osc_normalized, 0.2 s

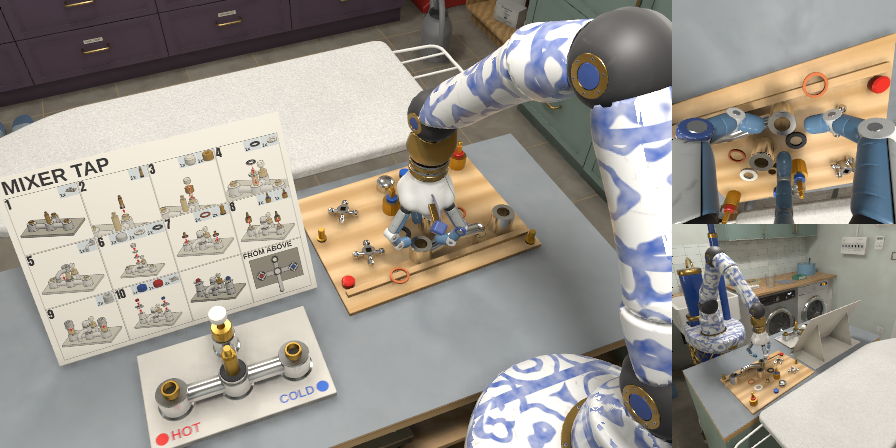R 493 72 64, 0 0 -100, 70 71 0, 48, tips 0 -32 133, 28 16 133, -28 16 133. Base. Camera -121 432 853, 64 -22 -73, -35 -94 -3

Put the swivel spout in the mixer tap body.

[-0.002, -0.005, -0.010, 0.000, 0.000, 0.000, 0.33, 0.000, 0.000, 0.000, 0.000, 0.000, 0.000, 0.000, 0.000, 0.000, 0.000, 0.000, 0.000]
